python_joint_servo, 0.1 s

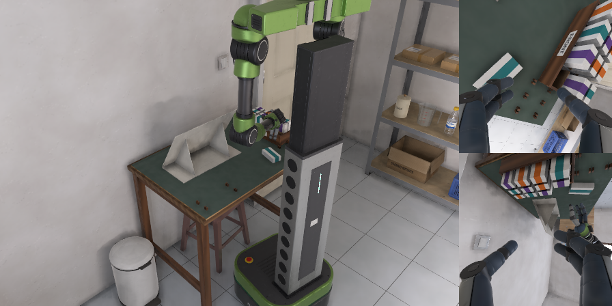R joints 60 10 90 -102 95 -20, 431 -435 1147, 27 84 -47, -96 19 -22, 57, tips 0 -38 146, 12 37 147, -12 37 147. L joints -67 -11 94 -45 -28 -137, 321 -156 951, 36 -22 -90, 56 -72 40, 68, tips 0 43 146, 12 -42 147, -12 -42 146. Torso joints 837. Base. Camera -1218 1221 2168, 68 -48 -55, -57 -82 0
right.servo_j([1.050, 0.177, 1.563, -1.780, 1.655, -0.344])
right.gripper.move(0.057)
right.move_thumb(0.000, -0.038, 0.146)
right.move_index(0.012, 0.037, 0.147)
right.move_middle(-0.012, 0.037, 0.147)
left.servo_j([-1.163, -0.197, 1.648, -0.794, -0.488, -2.394])
left.gripper.move(0.068)
left.move_thumb(0.000, 0.043, 0.146)
left.move_index(0.012, -0.042, 0.147)
left.move_middle(-0.012, -0.042, 0.146)
torso.move(0.837)
base.move(0.000, 0.000, 0.000)

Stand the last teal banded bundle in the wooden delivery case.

right.move_thumb(0.000, -0.037, 0.146)
left.servo_j([-1.315, -0.249, 1.618, -0.911, -0.498, -2.576])
left.gripper.move(0.069)
left.move_index(0.012, -0.043, 0.147)
left.move_middle(-0.012, -0.043, 0.146)
